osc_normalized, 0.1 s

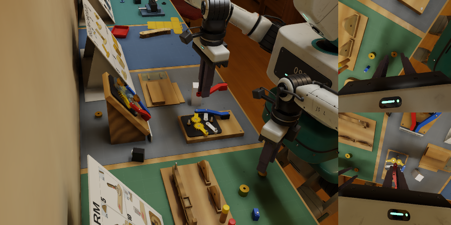R 378 -122 168, 0 0 -100, -1 -100 0, 13. L 283 112 56, 1 0 -100, -89 -45 -1, 44. Base. Camera 780 531 700, -31 -71 -64, -93 37 5

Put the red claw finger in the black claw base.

[-0.030, 0.078, -0.044, 0.001, 0.002, 0.007, 1.00, 0.000, 0.000, 0.000, 0.000, 0.000, 0.000, 0.32, 0.000, 0.000, 0.000]
